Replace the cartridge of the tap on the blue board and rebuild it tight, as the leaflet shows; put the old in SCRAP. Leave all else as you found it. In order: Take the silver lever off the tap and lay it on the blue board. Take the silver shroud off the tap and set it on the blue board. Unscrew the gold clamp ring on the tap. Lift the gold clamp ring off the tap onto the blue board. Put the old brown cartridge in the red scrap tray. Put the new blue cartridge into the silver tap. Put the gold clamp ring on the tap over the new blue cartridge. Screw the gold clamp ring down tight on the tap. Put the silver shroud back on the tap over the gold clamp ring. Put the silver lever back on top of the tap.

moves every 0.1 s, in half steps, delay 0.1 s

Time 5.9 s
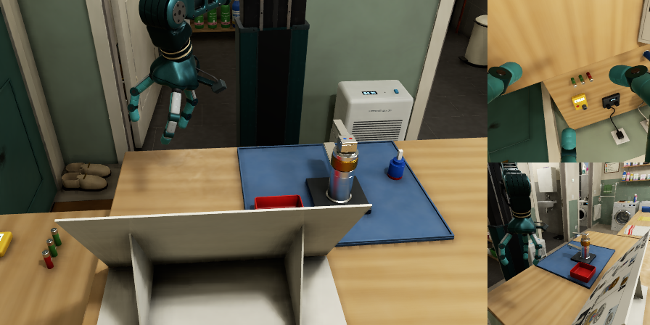C536 R459620447467593485434466433096t500439653i546527653m454527653e496553503

R601502487498562499500t500508500i490494500m510494500
R602496494498560499500t500508500i495497500m505497500
R601488496498556499500t500510500i496498500m504498500
R602482498498552499500t500512500
R599478499498550499500t500508499i488493497m512493497
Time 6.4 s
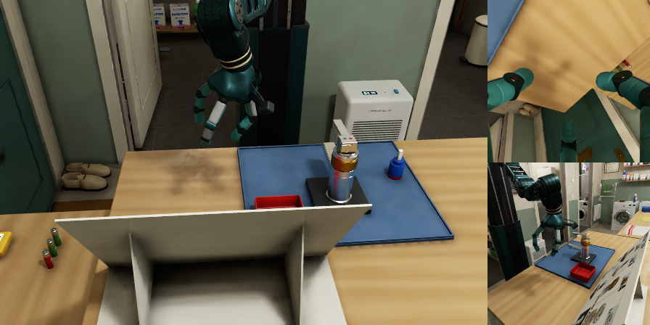C536 R487620444463593503409464480071t500452653i536521653m464521653e510561502

R598478498496550498500t500502500i499500500m501499500
R598478501494550499500t500504499i496498499m504498499
R599478504490550497500t500501500i505503501m495503501
R600480502487552495500
R602484498485554494500
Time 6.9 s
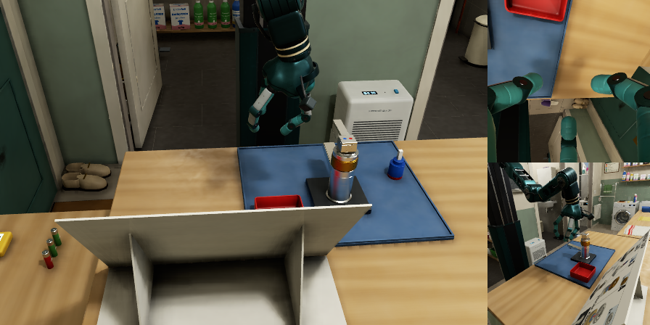C536 R514614444468594514409466525057t500461652i531518652m469518652e523568504

R601488496480554490500
R599494495477556484500
R592500495477554479500
R582502493478550477500
R566502493482540477500
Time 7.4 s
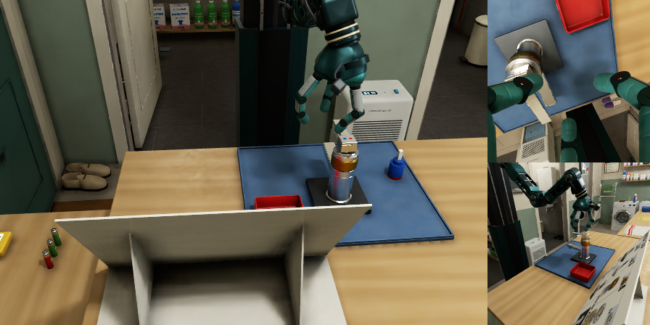C536 R541611443486599509431484571062t500461652i534519652m466519652e533577511

R550502494487528482500
R529502497492514489500
R510500498497504496500
hold
hold
